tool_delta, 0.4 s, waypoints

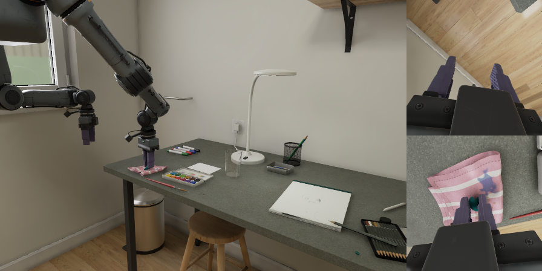R -233 420 1193, 0 100 0, 70 0 -72, 16. L -544 352 1332, 0 100 0, 0 0 -100, 60. Base. Camera 1199, 0 23 97, 100 -1 0

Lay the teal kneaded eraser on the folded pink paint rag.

R500500500500500500529 L500500500 B500500500
